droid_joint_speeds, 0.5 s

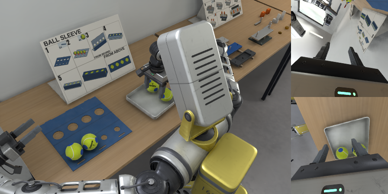R joints 97 56 -79 122 -77 100 -19, 356 -201 116, 0 2 -100, 100 -6 0, 74. L joints 89 48 -120 46 31 103 91, 520 275 170, -5 -97 23, 93 -12 -34, 60. Torso joints 283. Base. Camera -110 495 899, 42 -57 -70, -77 -64 6

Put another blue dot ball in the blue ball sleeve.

[-0.05, 0.47, 0.06, 0.04, -0.03, 0.08, -0.43, 0.33, 0.00, 0.00, 0.00, 0.00, 0.00, 0.00, 0.00, 0.45, 0.000, 0.000, 0.000, 0.000]
